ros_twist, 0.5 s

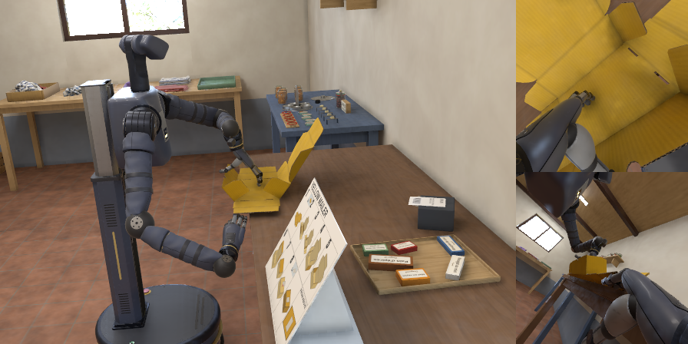R 359 -255 722, 22 88 -43, 10 41 90, 96, tips 15 -12 123, 21 101 126, 4 106 125, -13 107 122, -28 105 102. L 391 71 813, -39 3 -92, -92 6 39, 96, tips 15 36 106, 21 -130 107, 4 -128 109, -13 -131 104, -31 -125 83. Base. Camera 386 -2010 1517, 4 95 -31, 100 -6 -6

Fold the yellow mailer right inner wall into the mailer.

right_twist: {linear: {x: 0.000, y: 0.006, z: 0.084}, angular: {x: -0.01, y: 0.00, z: 0.02}}
right_gripper: {position: 0.096}
right_thumb: {thumb_x: 0.000, thumb_y: 0.000, thumb_z: 0.000}
right_index: {index_x: 0.000, index_y: 0.000, index_z: 0.000}
right_middle: {middle_x: 0.000, middle_y: 0.000, middle_z: 0.000}
right_ring: {ring_x: 0.000, ring_y: 0.000, ring_z: 0.000}
right_little: {little_x: 0.000, little_y: 0.000, little_z: 0.000}
left_twist: {linear: {x: 0.000, y: 0.000, z: 0.000}, angular: {x: 0.00, y: 0.00, z: 0.00}}
left_gripper: {position: 0.096}
left_thumb: {thumb_x: 0.000, thumb_y: 0.000, thumb_z: 0.000}
left_index: {index_x: 0.000, index_y: 0.000, index_z: 0.000}
left_middle: {middle_x: 0.000, middle_y: -0.006, middle_z: -0.002}
left_ring: {ring_x: 0.000, ring_y: 0.000, ring_z: 0.000}
left_little: {little_x: 0.000, little_y: 0.000, little_z: 0.000}
cmd_vel: {linear: {x: 0.000, y: 0.000}, angular: {z: 0.000}}
